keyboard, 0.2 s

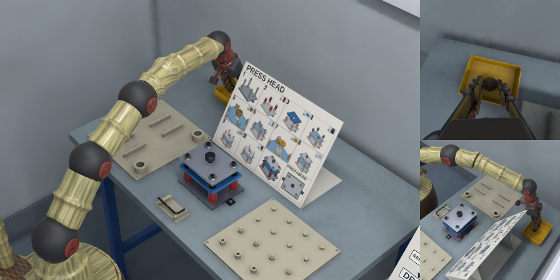R 80 1407 1926, 24 90 36, 83 0 -56, 34. Base. Camera 1470, -1 65 76, 100 1 0

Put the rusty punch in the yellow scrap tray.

> z16
